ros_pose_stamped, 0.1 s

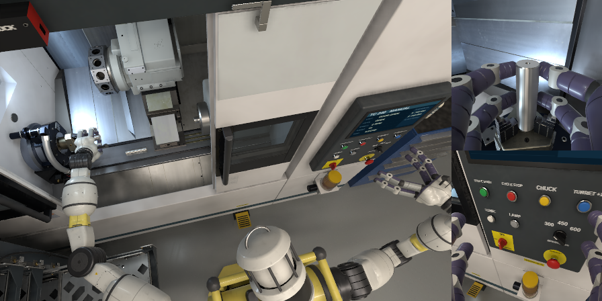R 427 -763 1238, 92 31 -26, 32 -95 0, 202, tips 29 -117 235, 29 117 235, -29 116 235, -29 -116 235. L 1119 746 965, 81 5 -59, -59 1 -81, 27, tips 29 27 233, 29 -25 233, -29 -27 233, -29 28 233. Camera 125 208 2374, 45 -15 -88, -25 -97 3
right_pose: {position: {x: 0.4266, y: -0.7633, z: 1.2377}, orientation: {x: -0.782, y: -0.129, z: -0.601, w: 0.099}}
right_gripper: {position: 0.2017}
right_thumb: {thumb_x: 0.0294, thumb_y: -0.1171, thumb_z: 0.2352}
right_index: {index_x: 0.0295, index_y: 0.1168, index_z: 0.2349}
right_middle: {middle_x: -0.0295, middle_y: 0.1160, middle_z: 0.2348}
right_ring: {ring_x: -0.0295, ring_y: -0.1159, ring_z: 0.2347}
left_pose: {position: {x: 1.1188, y: 0.7456, z: 0.9651}, orientation: {x: -0.635, y: 0.625, z: -0.305, w: 0.336}}
left_gripper: {position: 0.0271}
left_thumb: {thumb_x: 0.0295, thumb_y: 0.0272, thumb_z: 0.2331}
left_index: {index_x: 0.0295, index_y: -0.0254, index_z: 0.2327}
left_middle: {middle_x: -0.0295, middle_y: -0.0269, middle_z: 0.2330}
left_ring: {ring_x: -0.0295, ring_y: 0.0280, ring_z: 0.2335}

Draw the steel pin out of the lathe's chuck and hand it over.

right_pose: {position: {x: 0.4259, y: -0.7589, z: 1.2377}, orientation: {x: -0.783, y: -0.132, z: -0.599, w: 0.102}}
right_gripper: {position: 0.1958}
right_thumb: {thumb_x: 0.0294, thumb_y: -0.1054, thumb_z: 0.2352}
right_index: {index_x: 0.0295, index_y: 0.1089, index_z: 0.2350}
right_middle: {middle_x: -0.0295, middle_y: 0.1083, middle_z: 0.2349}
right_ring: {ring_x: -0.0295, ring_y: -0.1082, ring_z: 0.2348}
left_pose: {position: {x: 1.1176, y: 0.7445, z: 0.9688}, orientation: {x: -0.633, y: 0.626, z: -0.303, w: 0.338}}
left_gripper: {position: 0.0126}
left_thumb: {thumb_x: 0.0294, thumb_y: 0.0010, thumb_z: 0.2213}
left_index: {index_x: 0.0295, index_y: 0.0137, index_z: 0.2147}
left_middle: {middle_x: -0.0295, middle_y: 0.0124, middle_z: 0.2149}
left_ring: {ring_x: -0.0295, ring_y: -0.0132, ring_z: 0.2150}
